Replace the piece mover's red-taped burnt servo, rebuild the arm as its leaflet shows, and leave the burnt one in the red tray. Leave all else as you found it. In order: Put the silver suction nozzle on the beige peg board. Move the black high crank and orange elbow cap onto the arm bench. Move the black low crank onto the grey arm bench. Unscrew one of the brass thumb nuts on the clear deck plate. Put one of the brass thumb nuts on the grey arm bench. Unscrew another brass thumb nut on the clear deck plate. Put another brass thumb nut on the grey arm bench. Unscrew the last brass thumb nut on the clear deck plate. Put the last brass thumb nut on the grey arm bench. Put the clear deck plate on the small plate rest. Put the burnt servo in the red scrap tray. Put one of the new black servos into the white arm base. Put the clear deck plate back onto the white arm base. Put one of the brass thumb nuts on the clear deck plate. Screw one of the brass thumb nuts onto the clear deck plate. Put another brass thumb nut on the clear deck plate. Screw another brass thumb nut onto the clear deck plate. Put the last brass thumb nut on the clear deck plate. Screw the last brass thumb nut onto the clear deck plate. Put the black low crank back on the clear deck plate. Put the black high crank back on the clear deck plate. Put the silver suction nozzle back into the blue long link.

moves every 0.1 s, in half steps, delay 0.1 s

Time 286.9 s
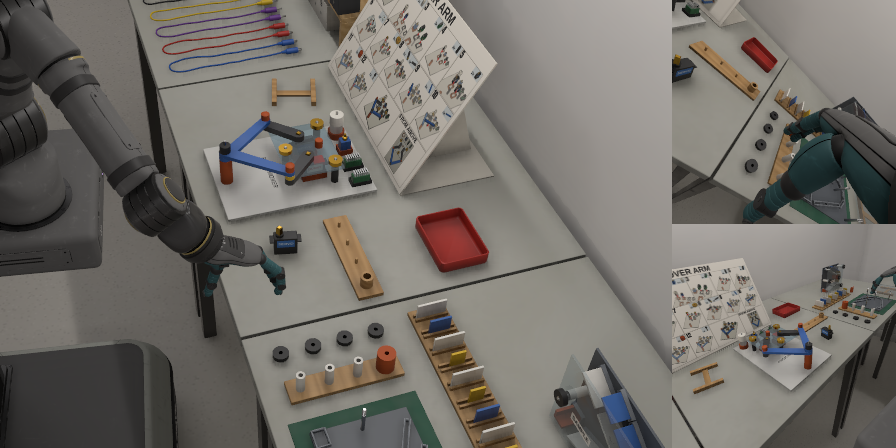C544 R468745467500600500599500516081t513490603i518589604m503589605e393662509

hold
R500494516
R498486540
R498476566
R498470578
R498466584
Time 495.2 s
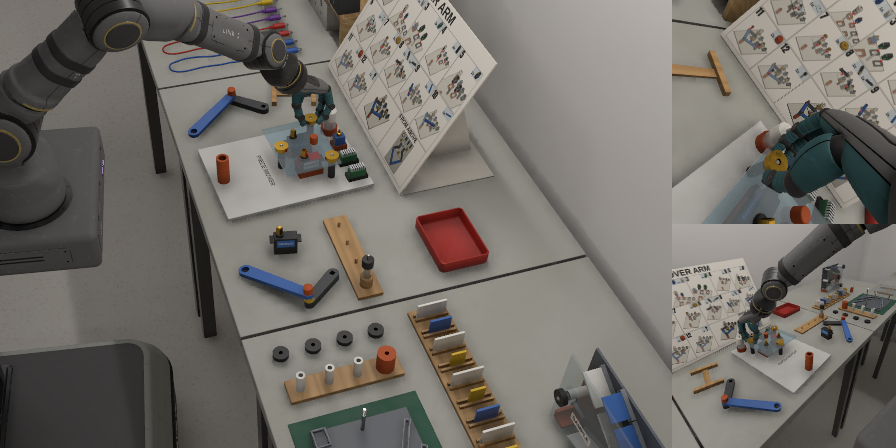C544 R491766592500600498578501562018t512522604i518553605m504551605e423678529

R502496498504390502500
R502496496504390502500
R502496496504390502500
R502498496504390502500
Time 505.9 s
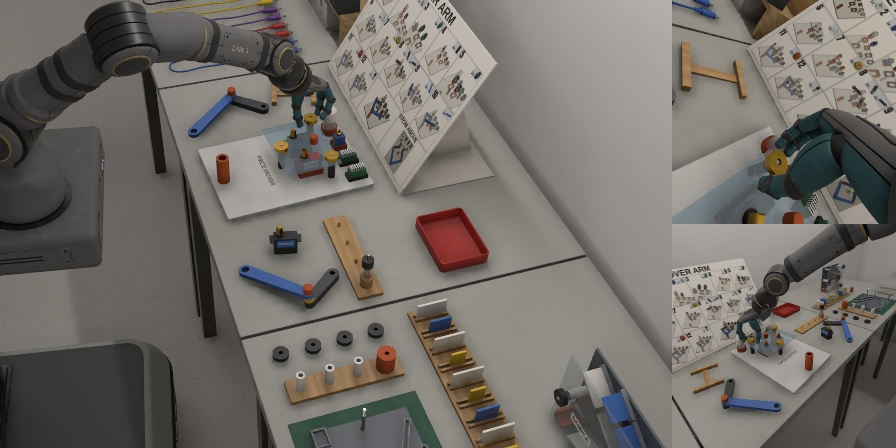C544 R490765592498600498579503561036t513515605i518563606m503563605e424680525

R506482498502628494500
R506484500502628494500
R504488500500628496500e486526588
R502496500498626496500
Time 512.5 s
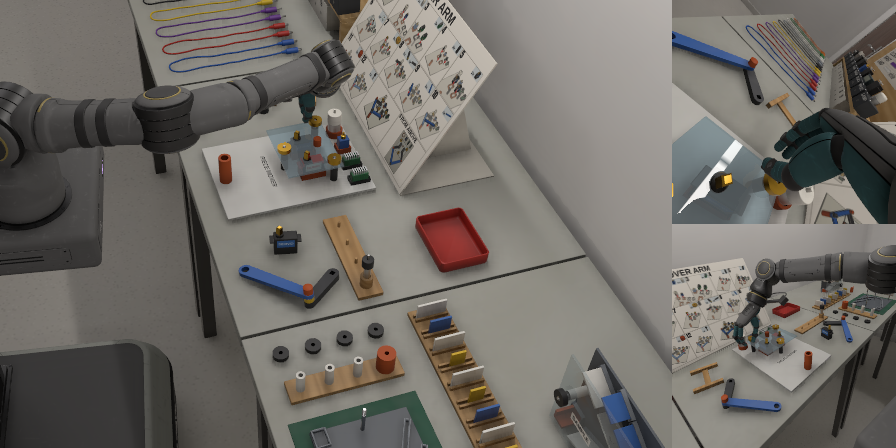C544 R489765593501600500475500597023t520528603i517563606m504563605e438712520

Rt487473499
Rt489483498
Rt500502500
Rt504510501
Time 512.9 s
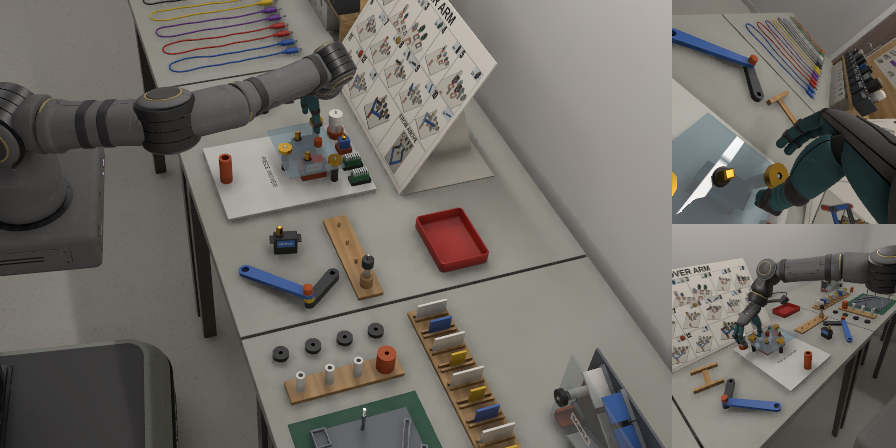C544 R491765592501600500476500597051t508502603i517565606m504566605e438712520

Rt506512501
hold
Rt502504500
hold
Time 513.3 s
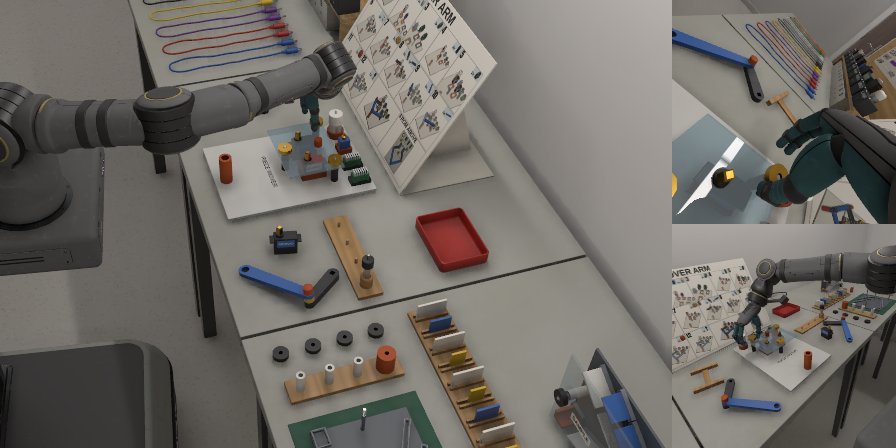C544 R490765592500600500476500597042t512511604i517565606m504566605e438712520

hold
hold
Rt500502500
Rt500502501
Rt500503501
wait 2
R500500500
R500498500
R502490498t500502499
R502484498
R502478498
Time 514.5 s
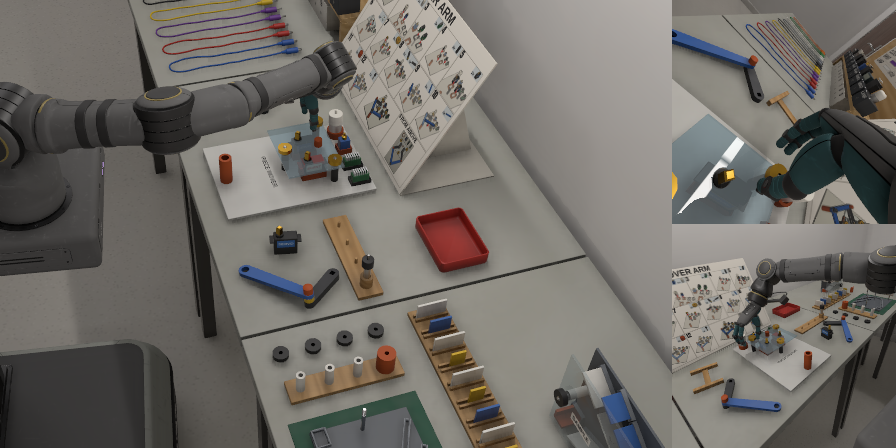C544 R490765592500600500476500597040t513513605i517565606m504566605e438712520

R502478496
R504482492
R506488488t500499500
R508492486
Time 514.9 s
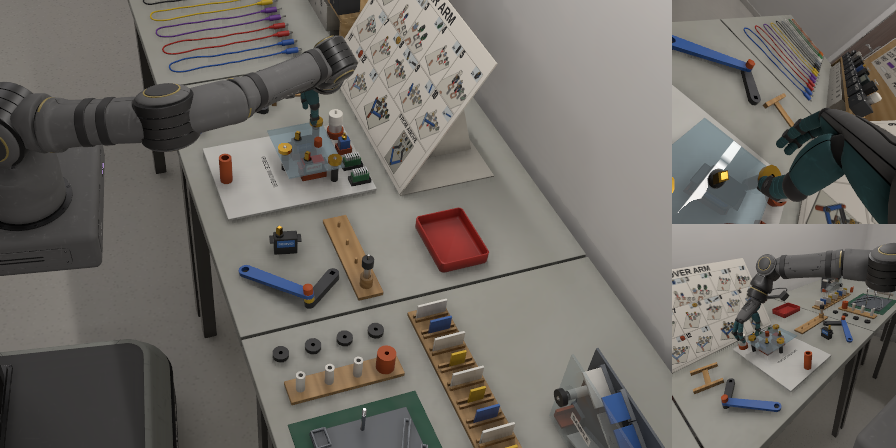C544 R491762592500600500476500597038t513515604i517565606m504566605e438710520

R508494486
hold
hold
hold
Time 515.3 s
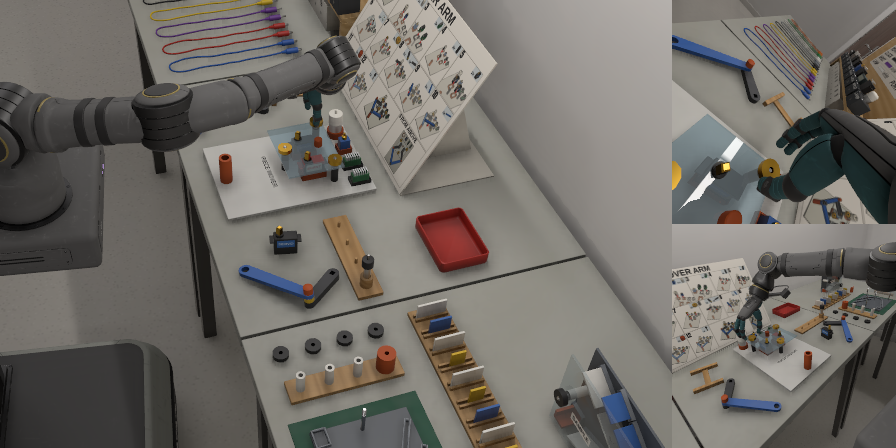C544 R492761590500600500476500597039t513514604i517565606m504566605e438710520

hold
R500498496500514500500
R498498492500528500500
R498498490500542500500
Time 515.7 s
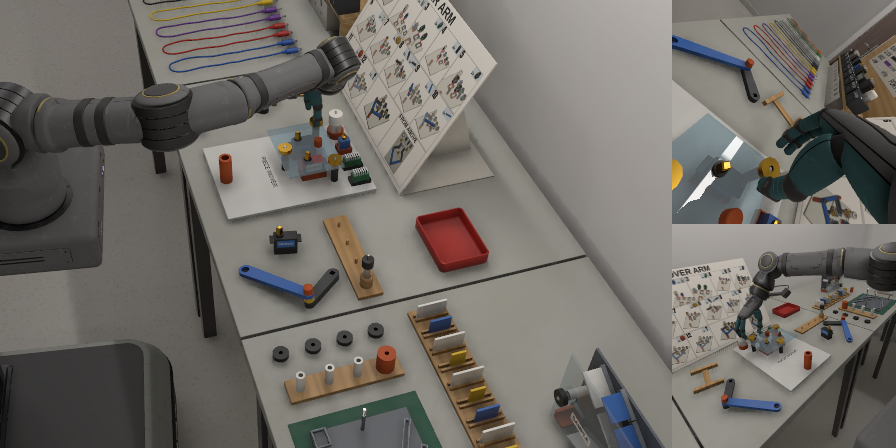C544 R492761590500600500478500598039t513514604i517565606m504566605e438710520

R498496488500546500500
R498496488502548500500
R498496486502548500500
R496496486502548500500
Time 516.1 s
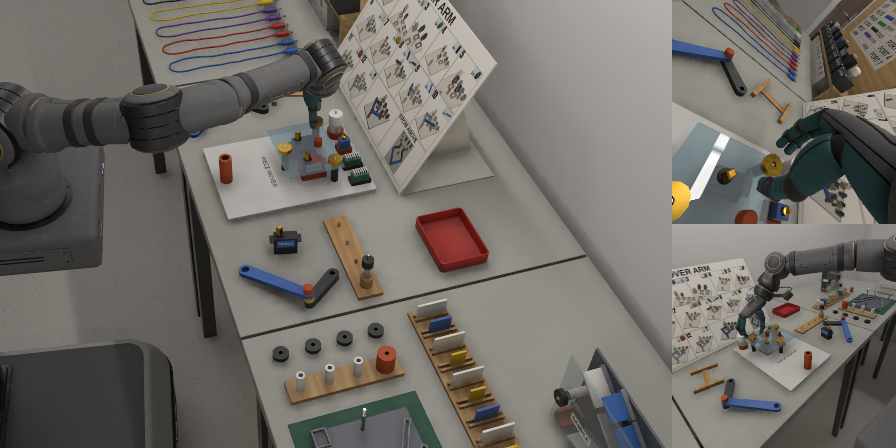C544 R492760588500600500502500600039t513514604i517565606m504566605e435705513

R496496486500548500500
R496496488500548500500e476454480
R498498488500546500500
R500498490502534500500
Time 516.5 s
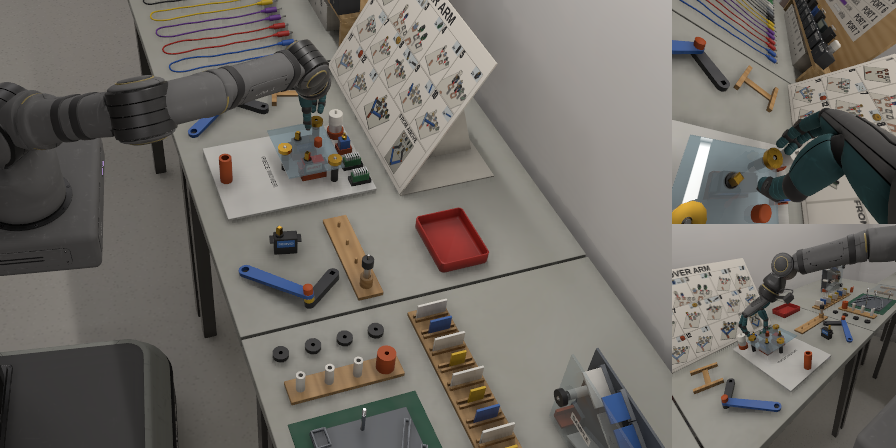C544 R491760586500600500527500596039t513514604i517565606m504566605e431698508

hold
hold
R500498500500504500500
hold
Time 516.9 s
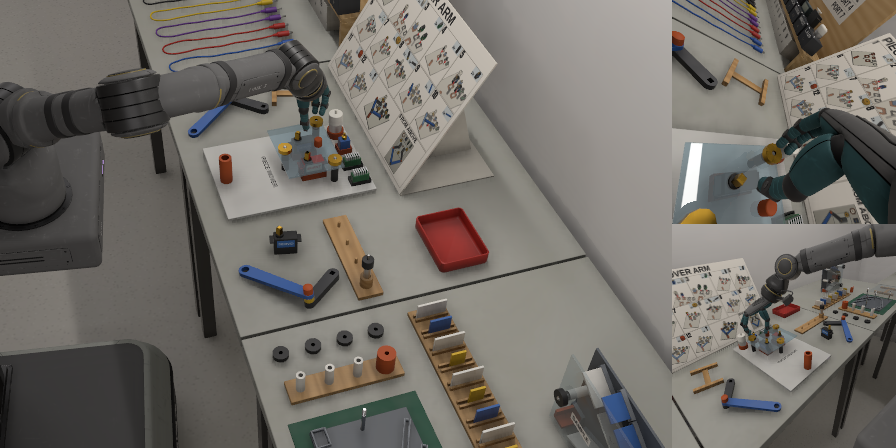C544 R491760585500600500538500592039t513514604i517565606m504566605e429694507

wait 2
R500500498i500501500
Rt513504501i501508500m500504501
Rt534523494i502529495m500519502
Rt544542481i504544485m500540497
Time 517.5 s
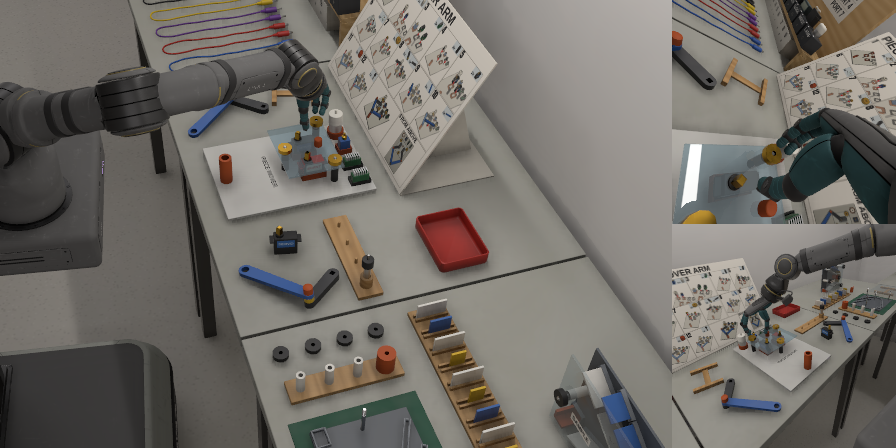C544 R491760585500600500539500592040t515514605i518567606m504566605e429694507

Rt533556467i504542480m500553485
Rt501558461i503528481
Rt491539472i502514487
Rt487522483i500504496m500508493
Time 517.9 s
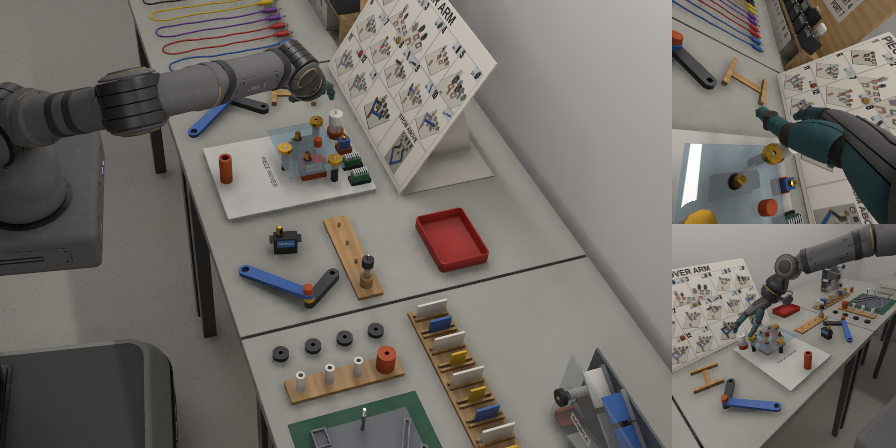C544 R491760585500600500539500592037t560566578i522613589m504618596e429694507

Rt495505496i498495505m500499500
Rt497490507i493469521m499465514
Rt492476512i492442523m500426502
Rt482464509i495430514m502420473
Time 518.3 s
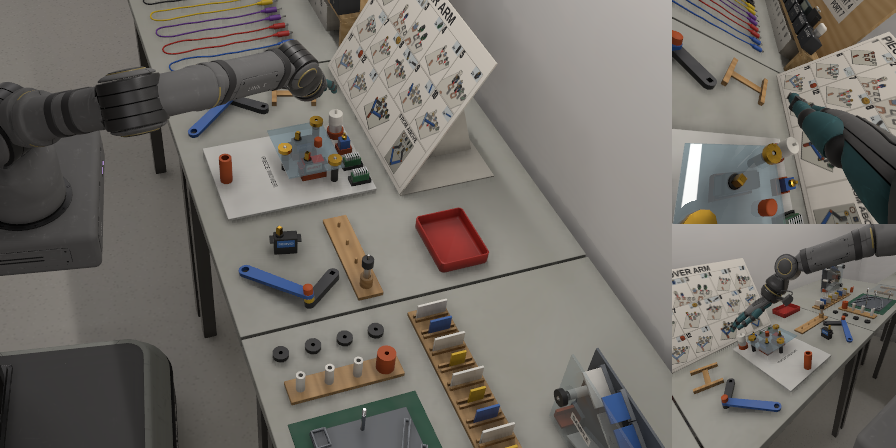C544 R491760585500600500539500592016t548585564i520610591m503617596e429694507

Rt473462499i499447502m502447460
Rt479472495i500473497m502480467
Rt486482497
Rt494492498i500497499m500498495
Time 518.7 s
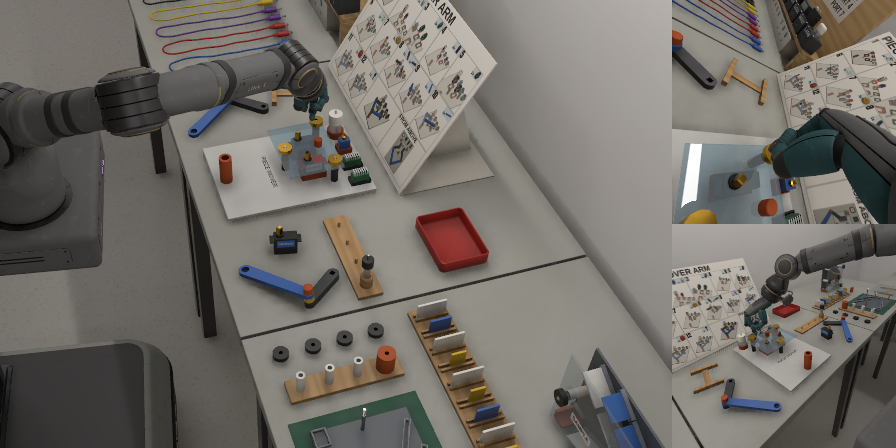C544 R491760585500600500539500592000t525546571i514543605m505538567e429694507

Rt498498498
Rt499499499i500498499m500500499
Rt498499498
Ri500499500
Rt499499499i500498500
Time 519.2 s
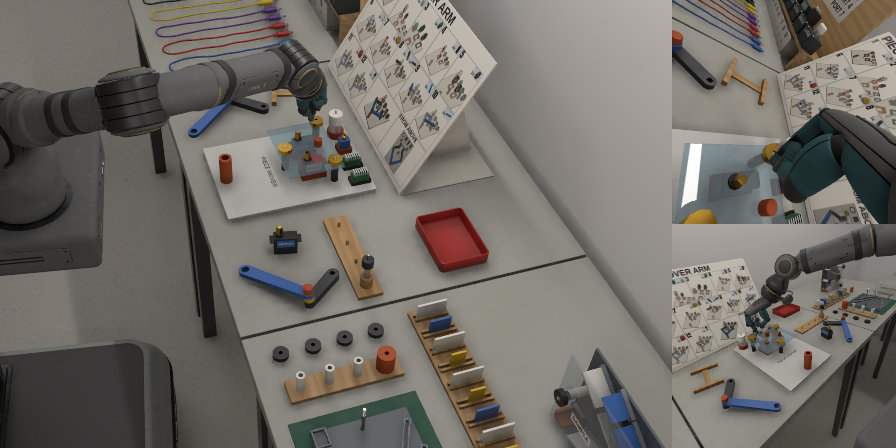C544 R491760585500600500539500592000t518538568i514540604m505537563e429694507

Ri500499500
R498504500i500501500
R496508502i500501500
R494512502
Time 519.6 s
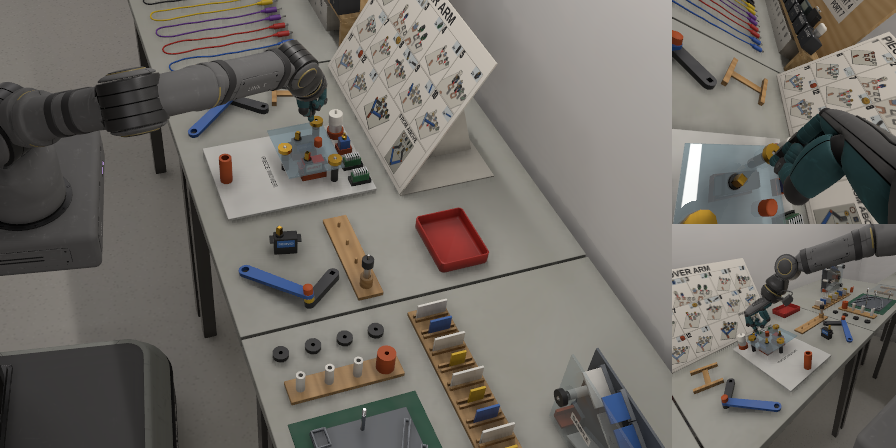C544 R491760585500600500539500592000t518537568i515539604m505537563e429694507

R494514504
R494514504i500501500
R496514504i500501500
R498514502
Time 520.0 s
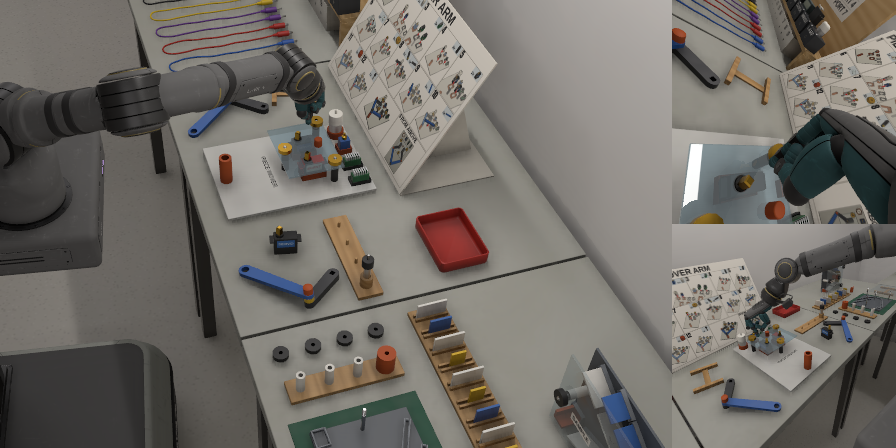C544 R490762586500600500539500592000t518537568i515538604m505537563e429694507

R502512500i500501500
R504512498
R506510498i500501500
R508508500
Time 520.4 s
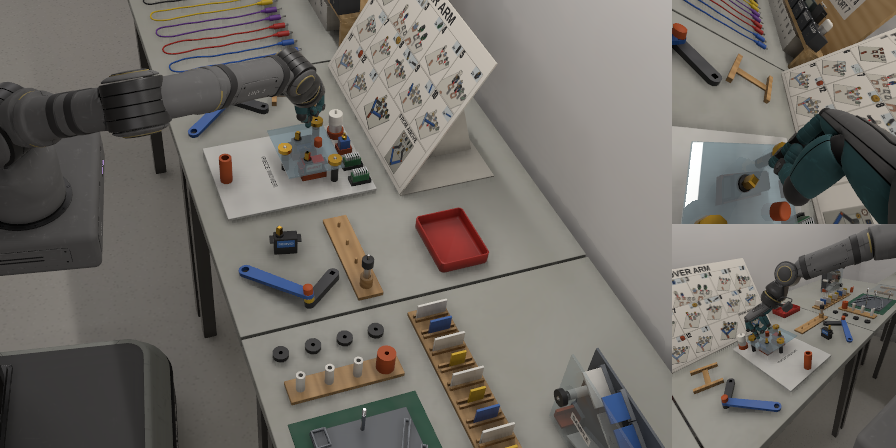C544 R490764586500600500539500592000t518537568i515537604m505537563e430695508

R512504500i500501500
R514500500
R516500498
R516500498
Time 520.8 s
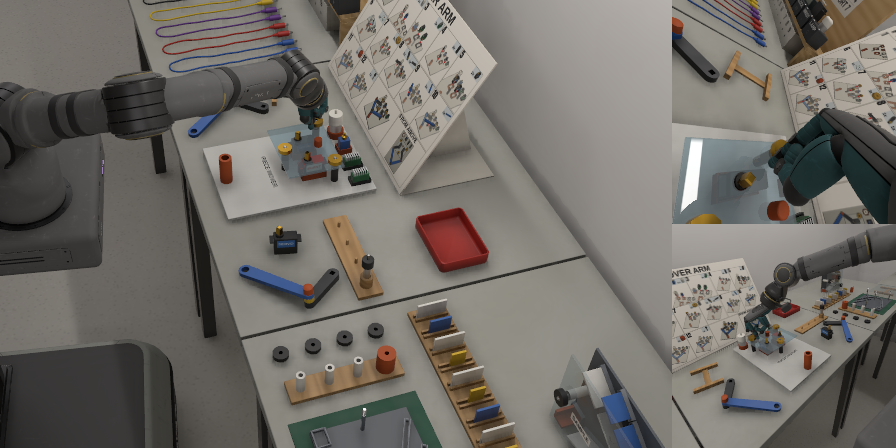C544 R492765586500600500539500592000t518536568i515536603m505537563e431696508

R516500498i499502501
R518500500i499503501
R518500504i499504502
R518500506
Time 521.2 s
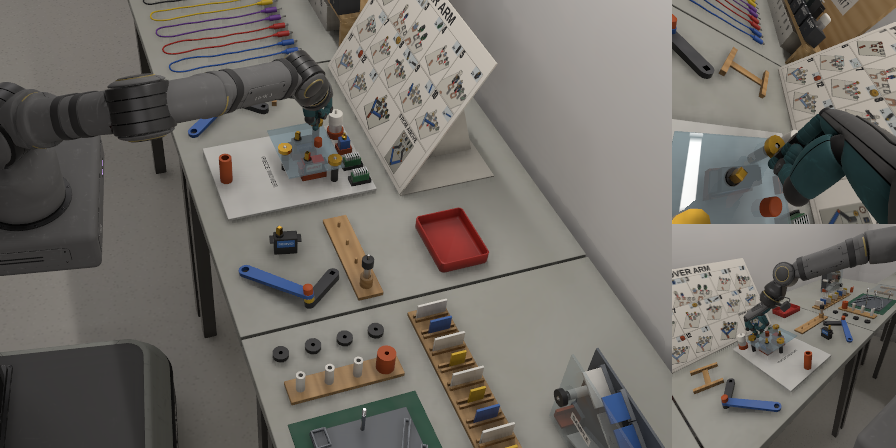C544 R495765586500600500539500592000t518536568i515536603m505537563e432698509

R516500510i499505502
R514500510i498507503
R512500514i498508503
R510500516i498509503
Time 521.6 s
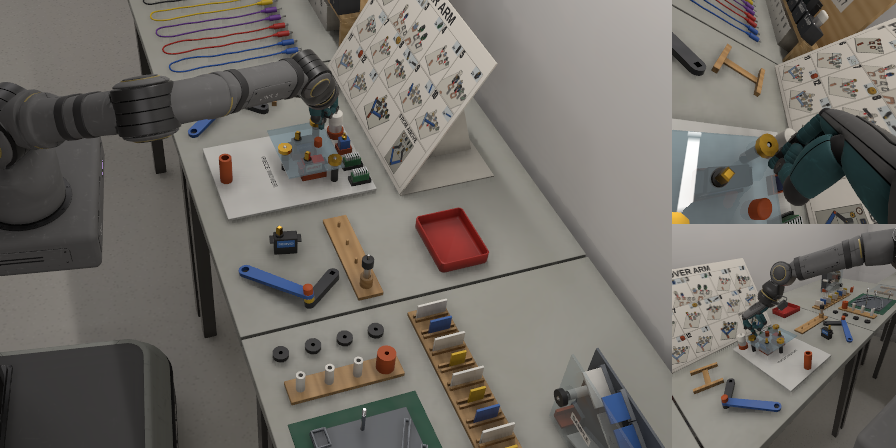C544 R497765587500600500539500592000t518537568i515539604m505537563e433699511

R508498514i498507502
R504498516
R502498514i500499500
R500498514i501496499
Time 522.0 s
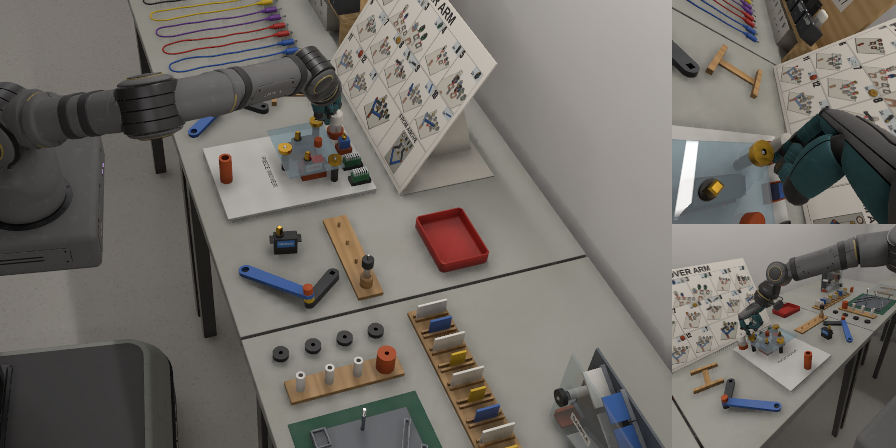C544 R498765589500600500539500592000t518537568i514546606m505537563e434700513

R498498514i501495499
R496498516
R494500514
R492500512
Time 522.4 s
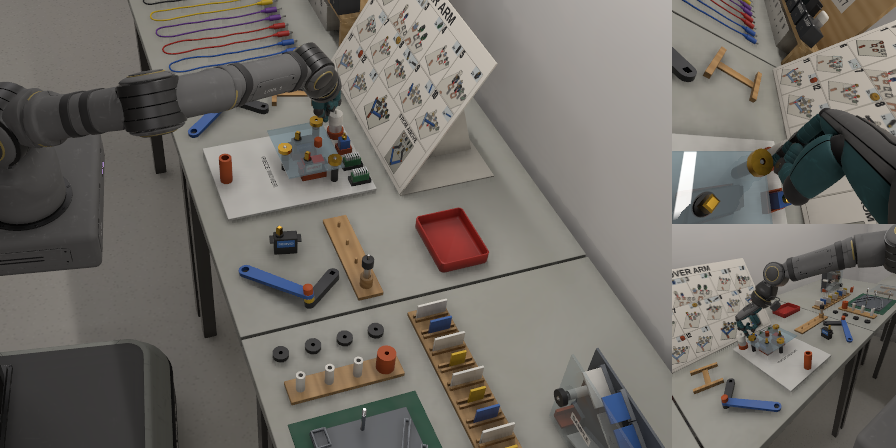C544 R498765592500600500539500592000t518537568i515541605m505537563e434700515

R490500510
R488498510
R486498508
R484498506
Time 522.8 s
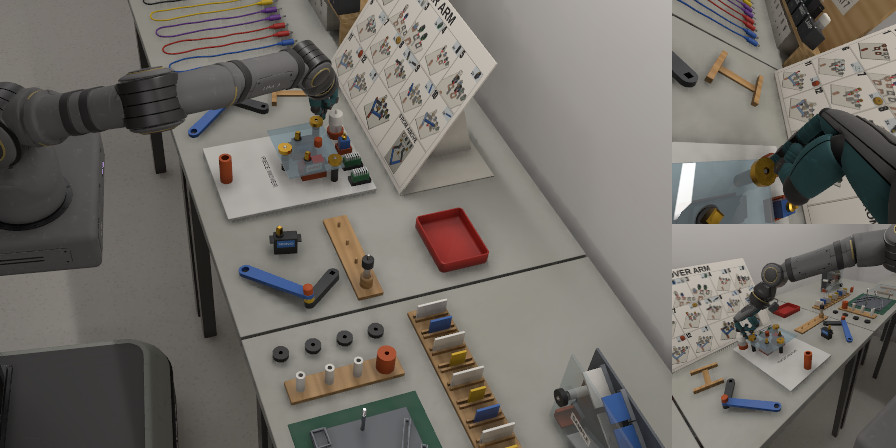C544 R496765593500600500539500592000t518537568i515541605m505537563e434699515

R484500502
R484500500
R484500498
R486500496i500499500
